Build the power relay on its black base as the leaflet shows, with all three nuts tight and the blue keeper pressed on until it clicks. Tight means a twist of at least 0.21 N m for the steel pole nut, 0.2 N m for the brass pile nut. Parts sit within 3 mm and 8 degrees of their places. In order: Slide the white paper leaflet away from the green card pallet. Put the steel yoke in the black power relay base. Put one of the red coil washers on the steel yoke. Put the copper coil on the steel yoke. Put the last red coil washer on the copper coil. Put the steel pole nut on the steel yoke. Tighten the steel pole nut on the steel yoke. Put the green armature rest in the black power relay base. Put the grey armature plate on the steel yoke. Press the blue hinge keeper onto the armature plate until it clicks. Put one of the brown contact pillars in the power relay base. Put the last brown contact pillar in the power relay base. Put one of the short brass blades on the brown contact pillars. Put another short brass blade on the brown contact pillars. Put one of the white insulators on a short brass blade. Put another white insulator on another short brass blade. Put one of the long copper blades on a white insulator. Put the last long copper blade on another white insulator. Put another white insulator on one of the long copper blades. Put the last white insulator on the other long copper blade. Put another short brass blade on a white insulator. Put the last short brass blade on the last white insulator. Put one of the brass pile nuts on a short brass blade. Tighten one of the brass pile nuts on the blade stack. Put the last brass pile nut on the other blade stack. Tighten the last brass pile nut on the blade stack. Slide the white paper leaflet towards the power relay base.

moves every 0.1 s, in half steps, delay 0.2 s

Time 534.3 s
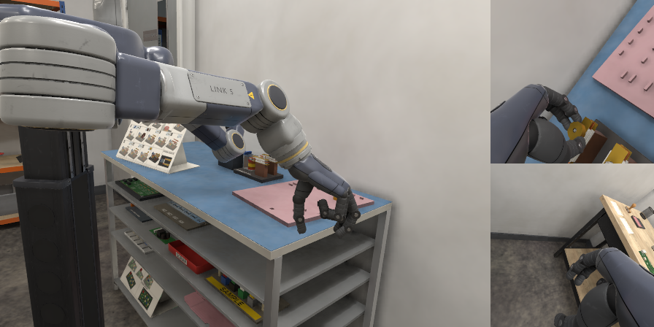C514 R535562388501600500600499497049t515514625i524579626m506578625r490540566l479540560e458501329 L534578605501600500400501493017t516468624i524436625m505437624r490460561l479460555e487552541

L496496501502526499500t499488496r500499497l500499498
L496496498502504499500t499490497i498506498m500505498l500499498
L496496498t498492498m500504499
Lt499490497i499507498m500505498r499499499l500499499
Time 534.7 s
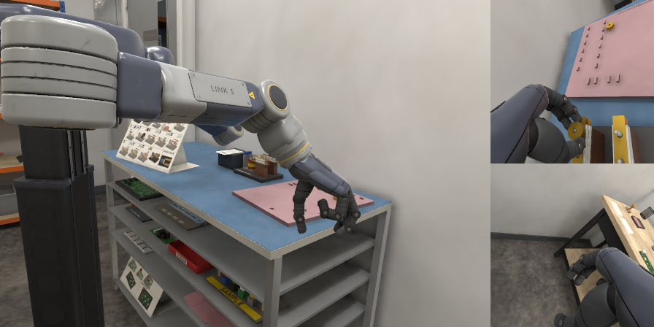C514 R536562388501600499600499497049t515514625i524579626m506578625r490540566l479540560e458501329 L534578605501600500406501534018t516468624i524435625m506436625r491460558l479460553e485546549

Lt500488497i499508498m500506498l500499499
L497496499500498500500t500493498i499505499m500504499r500499500
L497498499500494500500t500499500i499501500m500501500r501500500l500501500
L497498499500474500500t500502500i499499500m500499500
L499498498500432500500t500503500i500498500m500497500r500501500
